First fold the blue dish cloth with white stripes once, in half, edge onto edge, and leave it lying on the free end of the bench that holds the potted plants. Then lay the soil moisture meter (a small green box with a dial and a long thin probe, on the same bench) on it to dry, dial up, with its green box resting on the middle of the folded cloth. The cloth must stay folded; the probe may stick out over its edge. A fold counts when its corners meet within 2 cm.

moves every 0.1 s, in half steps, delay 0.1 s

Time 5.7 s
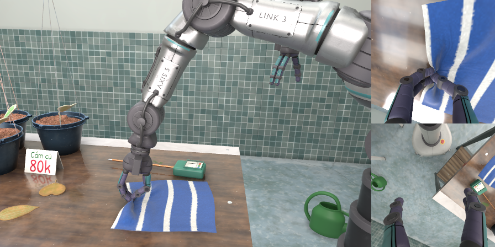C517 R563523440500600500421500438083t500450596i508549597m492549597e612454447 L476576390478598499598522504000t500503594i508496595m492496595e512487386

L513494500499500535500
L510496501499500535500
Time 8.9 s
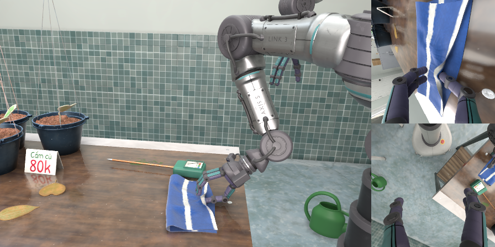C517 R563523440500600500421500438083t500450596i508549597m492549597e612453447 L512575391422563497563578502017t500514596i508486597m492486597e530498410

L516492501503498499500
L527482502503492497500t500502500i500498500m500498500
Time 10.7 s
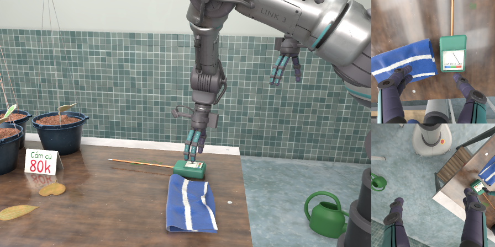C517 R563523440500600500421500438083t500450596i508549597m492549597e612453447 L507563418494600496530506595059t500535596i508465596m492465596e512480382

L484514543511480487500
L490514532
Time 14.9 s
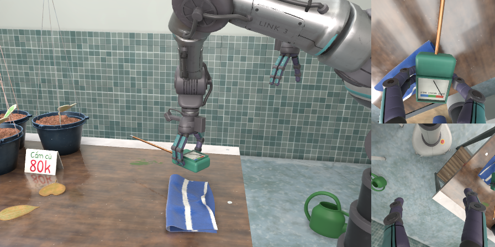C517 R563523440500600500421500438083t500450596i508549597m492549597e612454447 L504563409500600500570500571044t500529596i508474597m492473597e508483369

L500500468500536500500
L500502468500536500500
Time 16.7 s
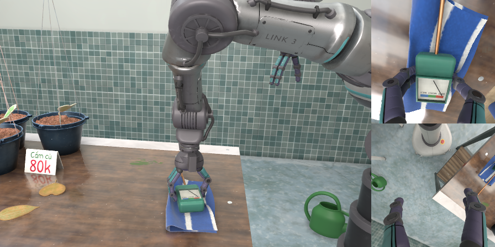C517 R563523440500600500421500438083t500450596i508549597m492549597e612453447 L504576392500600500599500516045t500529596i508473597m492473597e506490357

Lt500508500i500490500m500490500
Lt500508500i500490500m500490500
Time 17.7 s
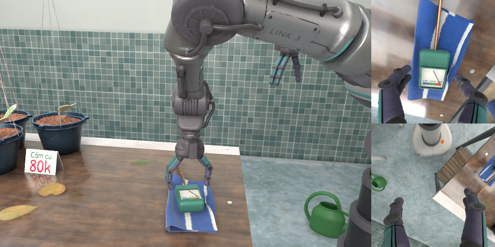C517 R563523440500600500421500438083t500450596i508549597m492549597e612454447 L504567392500600501599500516063t500537596i508463597m492463597e507486353

L500420500e518468464
L500432500e515474471
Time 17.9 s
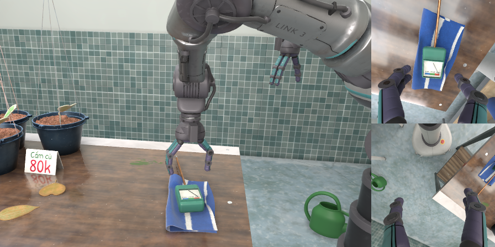C517 R563523440500600500421500438083t500450596i508549597m492549597e612453447 L504559392500600501599500516063t500537596i508463597m492463597e509483349

L501448498
L500470500
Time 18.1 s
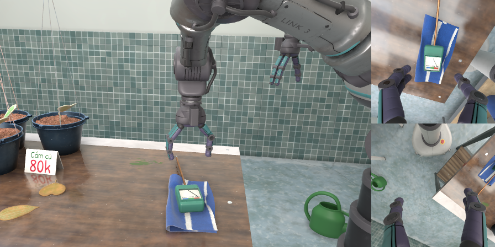C517 R563523440500600500421500438083t500450596i508549597m492549597e612453447 L504552392500600501599500516063t500537596i508463597m492463597e510480345

hold
L500500500
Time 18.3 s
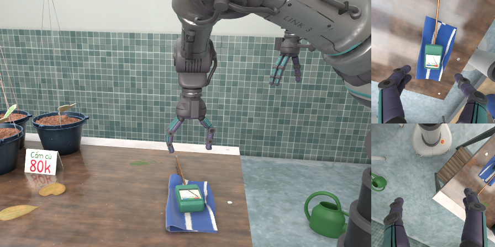C517 R563523440500600500421500438083t500450596i508549597m492549597e612453447 L504549392500600501599500516063t500537596i508463597m492463597e511479344

hold
R500498500
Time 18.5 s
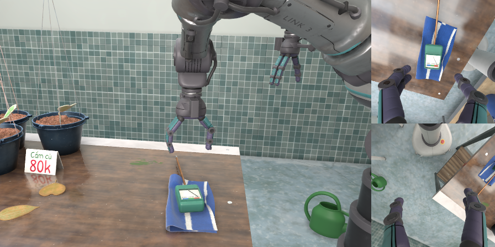C517 R563523440500600500422500438083t500450596i508549597m492549597e612453447 L504549392500600500599500516063t500537596i508463597m492463597e511479344

hold
hold
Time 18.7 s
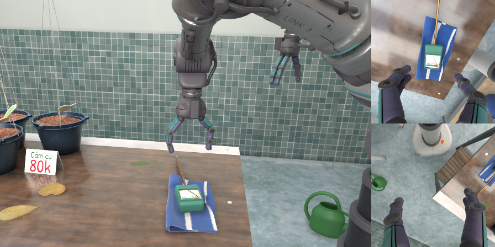C517 R563523440500600500421500438083t500450596i508549597m492549597e612453447 L504550392500600500599500516063t500537596i508463597m492463597e511479344

hold
hold
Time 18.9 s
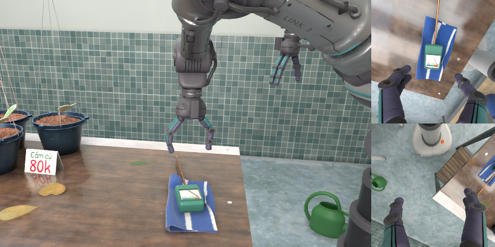C517 R563523440500600500421500438083t500450596i508549597m492549597e612453447 L504550392500600500599500516063t500537596i508463597m492463597e511479344

hold
hold
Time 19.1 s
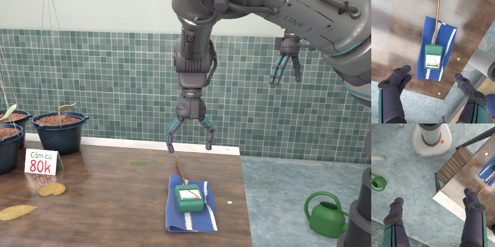C517 R563523440500600500421500438083t500450596i508549597m492549597e612453447 L504550392500600500599500516063t500537596i508463597m492463597e511479344

hold
hold
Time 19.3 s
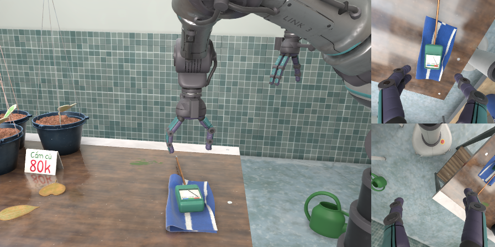C517 R563523440500600500421500438083t500450596i508549597m492549597e612453447 L504550392500600500599500516063t500537596i508463597m492463597e511479344

hold
hold
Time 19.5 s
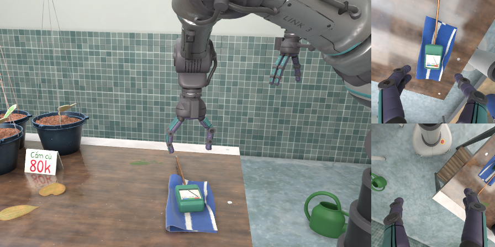C517 R563523440500600500421500438083t500450596i508549597m492549597e612453447 L504550392500600500599500516063t500537596i508463597m492463597e511479344

hold
hold
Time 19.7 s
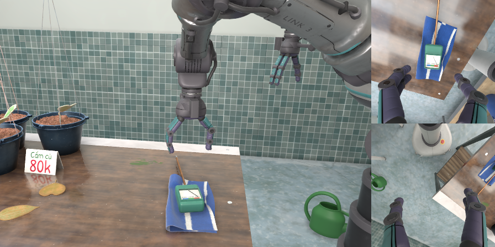C517 R563523440500600500421500438083t500450596i508549597m492549597e612453447 L504550392500600500599500516063t500537596i508463597m492463597e511479344

done
